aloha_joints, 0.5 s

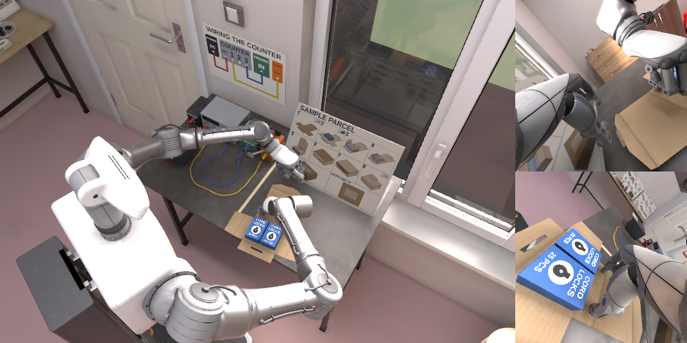R joints 48 23 -73 86 76 -47 -55, 539 70 16, 16 8 -98, -39 92 1, 47, tips 12 8 133, 16 94 135, 7 48 80, -10 43 71. L joints 39 33 -39 73 100 -52 -65, 680 117 80, 9 -36 -93, -22 90 -37, 23, tips 15 -23 122, 17 -78 124, 6 -47 80, -11 -44 71. Torso joints 808. Base. Camera 51 -558 1463, 33 47 -82, 79 -62 -4
[0.677, 0.576, -0.674, 1.267, 1.749, -0.911, -1.141, 0.22, 0.015, -0.023, 0.122, 0.017, -0.078, 0.124, 0.006, -0.047, 0.080, -0.011, -0.044, 0.071, 0.844, 0.394, -1.270, 1.508, 1.330, -0.827, -0.965, 0.45, 0.012, 0.008, 0.133, 0.016, 0.094, 0.135, 0.007, 0.048, 0.080, -0.010, 0.043, 0.071, 0.808, 0.000, 0.000, 0.000]

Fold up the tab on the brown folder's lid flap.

[0.693, 0.559, -0.664, 1.210, 1.760, -0.928, -1.178, 0.23, 0.016, -0.023, 0.122, 0.017, -0.078, 0.124, 0.006, -0.047, 0.080, -0.011, -0.044, 0.071, 0.836, 0.386, -1.267, 1.477, 1.362, -0.821, -1.010, 0.30, 0.013, 0.013, 0.134, 0.017, 0.091, 0.135, 0.007, 0.047, 0.080, -0.010, 0.043, 0.071, 0.808, 0.000, 0.000, 0.000]
